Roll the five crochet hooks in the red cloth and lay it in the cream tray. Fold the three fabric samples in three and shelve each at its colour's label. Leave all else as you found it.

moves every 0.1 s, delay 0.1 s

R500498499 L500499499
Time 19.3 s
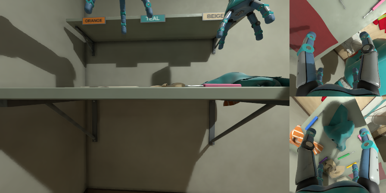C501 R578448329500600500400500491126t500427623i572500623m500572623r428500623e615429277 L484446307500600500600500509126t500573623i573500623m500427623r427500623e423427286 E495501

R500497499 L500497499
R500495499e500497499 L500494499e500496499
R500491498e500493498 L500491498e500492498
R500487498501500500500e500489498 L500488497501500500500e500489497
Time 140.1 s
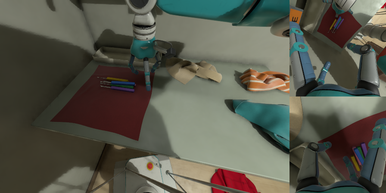C551 R499554328501600509401502486046t500470623i597500608m500530624r404500608e567500300 L460475311500600499593500464062t500538623i597500608m500463623r404500608e423391257 E492552

R504502514 L491536501501507500500t500496501i501500499m500503501e484520519
R503502512501499500500 L493536501501506499500t500499501i503500497m500501501e493517516
R502503510 L495535501500505499500t500490498i500500499m500514496r502500501
R502503507 L496535502500504500500t500497499i502500498m500504499r499500499
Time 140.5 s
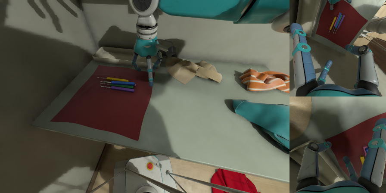C551 R501556335502599511401503485046t500470623i597500608m500530624r404500608e567499301 L456491313500600500589500454050t500532623i594500610m500469623r405500610e416399266 E492552

R501502505 L496535502500503501500t500490497i501500499m500514496r501500500
R501501503 L498529501500502500500t500503501i503500497m500493502r498500498e497519515
R500500501501500499500 L499520500i503500497m500493502r497500497e495515511
R499498499500500500500 L499498499500500500500r494500495
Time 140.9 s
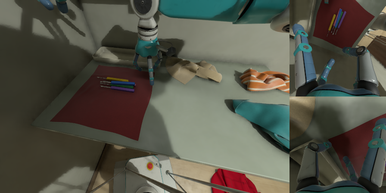C551 R501558337502599512401503484046t500470623i597500608m500530624r404500608e566499301 L455506313500600499586500449031t500524621i592500612m500480620r408500612e417407272 E492552

Li506500495
Lr497500497
Lr498500498
Li502500498
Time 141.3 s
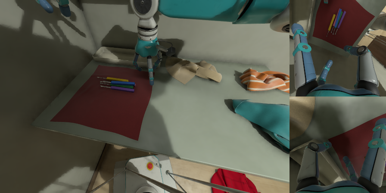C551 R501558337502599512401503484046t500470623i597500608m500530624r404500608e566499301 L455506313500600499586500449045t500529623i594500610m500471623r404500609e417407272 E492552

hold
Lr497500497e508495498
Le517490496
Li502500498e522489495
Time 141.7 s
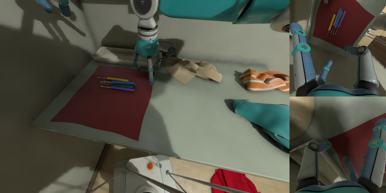C552 R501558337502599511401503484046t500470623i597500608m500530624r404500608e566499301 L455506313500600499586500450045t500530623i595500610m500471623r406500610e418406272 E492552

L501498499e522490495
Lr497500497e519492495
hold
hold
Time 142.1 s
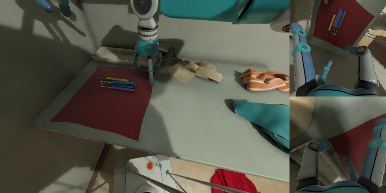C551 R501558337502599511401503484046t500470623i597500608m500530624r404500608e566499301 L455506313500600499586500450045t500530623i594500610m500471623r406500610e427402270 E492552

hold
R501496495500504500500
R502493491499508501500
R503491487498513502500
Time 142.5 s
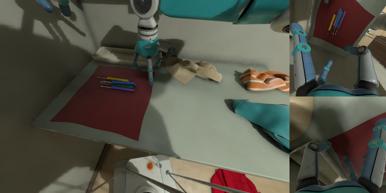C551 R501557336502599511401503488046t500470623i597500608m500530624r404500608e566499301 L455506313500600499586500450045t500530623i594500610m500471623r406500610e428401270 E492552

R504490484498516502500
R504489483498518502500
R503489483498518502500
R501491484498518502500
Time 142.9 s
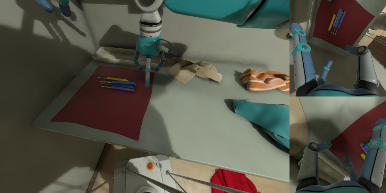C551 R503553330501600508401500513046t500470623i597500608m500530624r404500608e570501299 L455506313500600499586500450045t500530623i594500610m500471623r406500610e428402270 E492552

R501493484498518501500m500501500
R500495485498518501500
R498497487499518501500t500496500m500504500
R497498487499518501500
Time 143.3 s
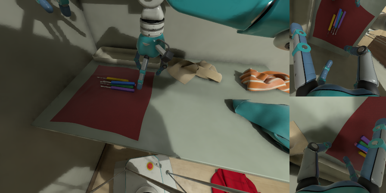C551 R503551323501600505408499539047t500470623i597500608m500530624r404500608e571505297 L455506313500600499586500450045t500530623i594500610m500471623r406500610e428402270 E492552

R497497487499518501500
R498497487499518501500t500494500m500506499
R498498487499518501500t500497500m500504499e500504497
R498499487499518501500t500490500m500510500e502499501
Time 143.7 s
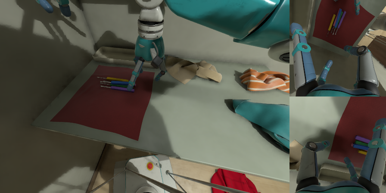C551 R502551318500600503422498563057t500464623i597500608m500535623r404500608e570509294 L455506313500600499586500450045t500530623i594500610m500471623r406500610e428402270 E492552

R498499488499518500500t500497500m500504500e502498502
R498499489499518500500t500490500m500511500e500501499
R498499489499518501500t500497500m500504500e500501498
R498499488499518501500t500489500m500511500e502499500
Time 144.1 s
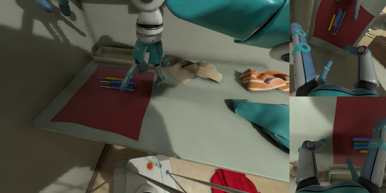C551 R501551313500600502442499582073t500457623i597500608m500543623r404500608e570509294 L455506313500600499586500450045t500530623i594500610m500471623r406500610e428402270 E492552

R499500488500518500500t500497500m500503500e502498502
R499500490500518500500t500490500m500511500e501497503
R498500491499518500500t500497500m500504500e501497503
R498500491499519500500t500489500m500512500e499501499
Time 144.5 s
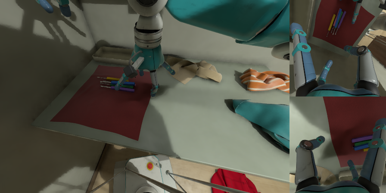C551 R501552308500600501467499594089t500449623i597500608m500551623r404500608e571508295 L455506313500600499586500450045t500530623i594500610m500471623r406500610e428402270 E492552

R498500492499519500500t500495500m500503500e498505496
R499500493500518500500t500490500m500510500e499503497
R499501494500518500500t500496500m500502500e500500500
R498504495500518500500t500491500m500510500e500502498
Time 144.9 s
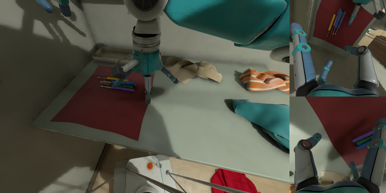C551 R500553305500600500494500600106t500440624i597500608m500559624r404500608e570509294 L455506313500600499586500449045t500530623i594500610m500471623r406500610e428402270 E492552

R498509496500517500500t500489500m500512500e498507494
R498515497500513501500e499510492
R499517498500508501500
R500511500500504500500
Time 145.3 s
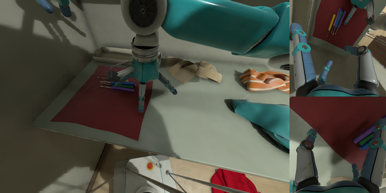C551 R499558304500600500517500599126t500428624i597500608m500572624r404500608e570511292 L455506313500600499586500449045t500530623i594500610m500471623r406500610e428402270 E492552

hold
hold
hold
R499501499
R498503499
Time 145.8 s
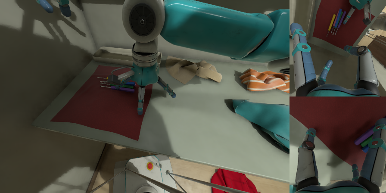C551 R499561304500600500519500598126t500427623i597500608m500572624r404500608e570513291 L455506313500600499586500449045t500530623i594500610m500471623r406500610e428402270 E492552

R497504499
R497504499
R497504500
R498503500
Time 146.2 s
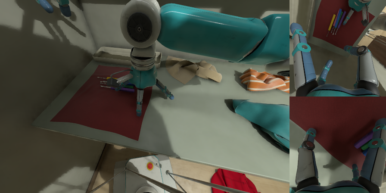C551 R498563304500600500519500598126t500427623i597500608m500572624r404500608e569513290 L455506313500600499586500450045t500530623i594500610m500471623r406500610e428402270 E492552

hold
hold
R502500499
R504500498m500500499
R507499497
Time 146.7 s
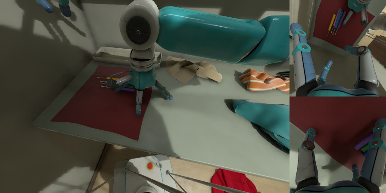C551 R497564304500600500519500598126t500427623i597500608m500573623r404500608e568514290 L455506313500600499586500450045t500530623i594500610m500471623r406500610e428402270 E492552

R509499496
R510499496
R510499496t500500499
R509499496
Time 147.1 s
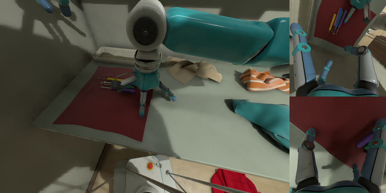C551 R501564303500600500519500598126t500427623i597500608m500572623r404500608e572514289 L455506313500600499586500450045t500530623i594500610m500471623r406500610e428402270 E492552

R509499495m500500501
R509499496
R509499496t500500501
R507499496
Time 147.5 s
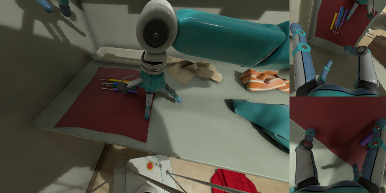C551 R505564301500600500519500598126t500427622i597500608m500574623r404500608e576515288 L455506313500600499586500449045t500530623i594500610m500471623r406500610e428402270 E492552

R505499497t500501501m500498501
R503499499
Rm500498501
Rm500497501
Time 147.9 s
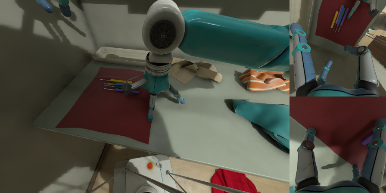C551 R507564301500600500519500598126t500427623i597500608m500574623r404500608e578515288 L455506313500600499586500450045t500530623i594500610m500471623r406500610e428402270 E492552

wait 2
R498495500
R496492500
R491492500m500499500
R489495500m500501500
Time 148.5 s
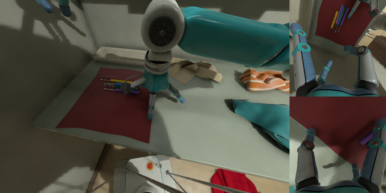C551 R506563301500600500519500598126t500428623i597500608m500572624r404500608e577515288 L455506313500600499586500450045t500530623i594500610m500471623r406500610e428402270 E492552

R488497501
R488498501
R488498500
R488499500
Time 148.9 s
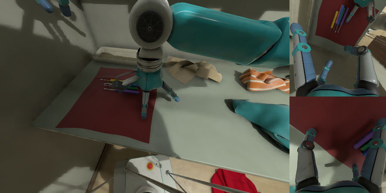C551 R501562301500600500519500598126t500428623i597500608m500573624r404500608e572515289 L455506313500600499586500450045t500530623i594500610m500471623r406500610e428402270 E492552

R492503500
R497507500
R500505500
Rt500499500
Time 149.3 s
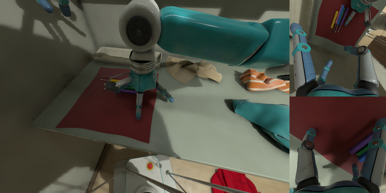C551 R498564301500600500519500598126t500428623i597500608m500573624r404500608e569515289 L455506313500600499586500450045t500530623i594500610m500471623r406500610e428402270 E492552

hold
Rm500499500
hold
R502500499t500501500
R505500498m500499500
R508501496
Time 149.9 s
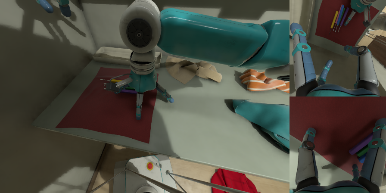C551 R498564301500600500519500598126t500427623i597500608m500573623r404500608e569515289 L455506313500600499586500450045t500530623i594500610m500471623r406500610e428402270 E492552

R510500496t500501500
R511500496m500498500
R511501496
R511501496
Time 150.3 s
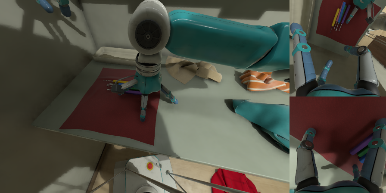C551 R501564300499600500519500598126t500427623i597500608m500573622r404500608e572516288 L455506313500600499586500449045t500530623i594500610m500471623r406500610e428402270 E492552

R511500496m500498501
R511500497t500502501
R511500496
R512500496
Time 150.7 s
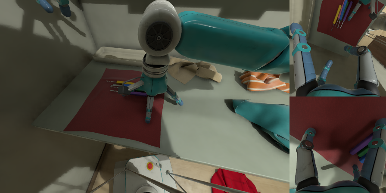C551 R505564299499600500519500598126t500427623i597500608m500573622r404500608e576516287 L455506313500600499586500450045t500530623i594500610m500471623r406500610e428402270 E492552

R512500496m500497502e512498500
R512500496
R511500496
R511500496
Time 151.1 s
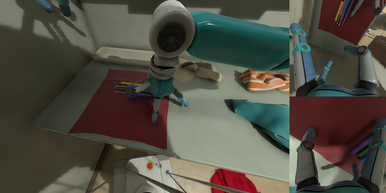C551 R510564298499600500518500598126t500427623i597500608m500573623r404500608e581516287 L455506313500600499586500450045t500530623i594500610m500471623r406500610e428402270 E492552

R512501496
R512501496
R512501496
R512500496
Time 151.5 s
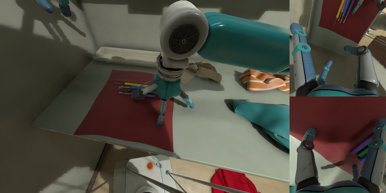C551 R514564296499600500518500598126t500427623i597500608m500573623r404500608e585516286 L455506313500600499586500450045t500530623i594500610m500471623r406500610e428402270 E492552

R512500496
R509500496m500497501
R507501497
R505501498
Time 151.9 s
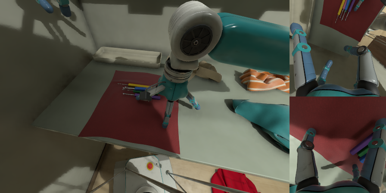C551 R517564295499600500518500598126t500427623i597500608m500573623r404500608e589516285 L455506313500600499586500449045t500530623i594500610m500471623r406500610e428402270 E492552

Rm500497501
hold
hold
R502491500 L506502497
R503482500t500502501m500496502 L514507494e504506505
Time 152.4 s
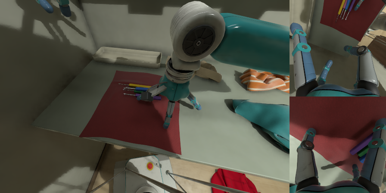C551 R518564295499600500518500598126t500427623i597500608m500573623r404500608e590516284 L455506313500600499586500450045t500530623i594500610m500471623r406500610e428402270 E492552

R502474500500499500500t500501500m500499500e501489511 L521515490e505511510
R501471499500497500500t500504500m500497500e502479519 L524523487e513513512
R501474499500492500500t500507502i498500502m500490503r501500501e503473522 L524528486e523514512
R503479498500487500500t500502500i500500501m500499499r500500501e504473519 L523528487e526514510
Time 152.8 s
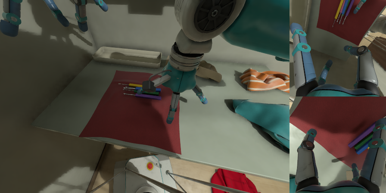C551 R519554295500600500517500599126t500430624i597500608m500569624r404500608e590511289 L463513310499600499586500450045t500530623i594500610m500471623r406500610e431405274 E492552

R504483498500485500500t500503499m500499498e504480513 L518524489e523513508
R503487498500484500500t500505499m500497498e503487508 L513519491e518511506
R503490498500483500500t500505501m500497501 L510516493e514510505
R504492498500483500500t500513502i498500501m500481503r502500501 L508513495
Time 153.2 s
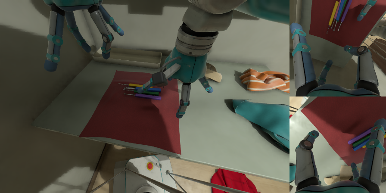C551 R520548294500600500495500600116t500435624i595500609m500565624r405500609e592502295 L471524305499600499586500450045t500530623i594500610m500471623r406500610e441411277 E492552

R504494498500483500500t500504499i501500499m500495499r498500498 L507511496
R503495499500483500500t500507498m500494498r498500498 L505510496
R503495499500484499500t500504498m500497497 L504509496
R503495499500485500500t500506499m500499499 L504508496e503508504
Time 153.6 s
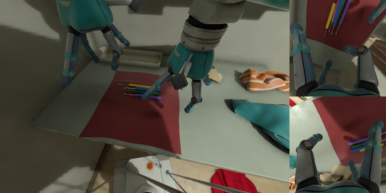C551 R521546294500600500469500595097t500444624i593500611m500554624r407500611e594498297 L474530304500600499586500449045t500530623i594500610m500471623r406500610e446415279 E492552

R502497499500490500500t500499500m500496500 L502504498e492508506
R501498499t500501500 L501500499e481509508
Rm500499500 Le475510509
Rt500509500i501500499m500486499r498500499 Le474513509
